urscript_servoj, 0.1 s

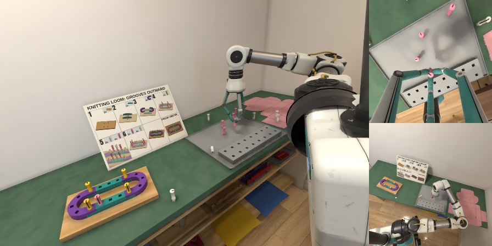R joints 95 102 -69 118 -82 103 11, 345 -458 899, 0 0 -100, -99 -10 0, 7, tips 0 -10 199, 9 5 199, -8 5 199. Torso joints 206. Base. Camera 159 288 1271, 48 -76 -44, -87 -49 -11
servoj([1.6609, 1.7882, -1.2019, 2.0615, -1.4271, 1.8028, 0.1897])
rq_move(244)
set_thumb([0.000, -0.010, 0.199])
set_index([0.009, 0.005, 0.199])
set_middle([-0.008, 0.005, 0.199])
set_torso([0.206])
set_base([0.000, 0.000, 0.0000])

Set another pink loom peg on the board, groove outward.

servoj([1.6444, 1.5714, -1.1540, 2.0720, -1.4213, 1.8384, 0.4792])
rq_move(255)
set_thumb([0.000, -0.002, 0.196])
set_index([-0.001, 0.000, 0.195])
set_middle([0.002, -0.001, 0.194])
set_base([0.000, 0.000, 0.0002])
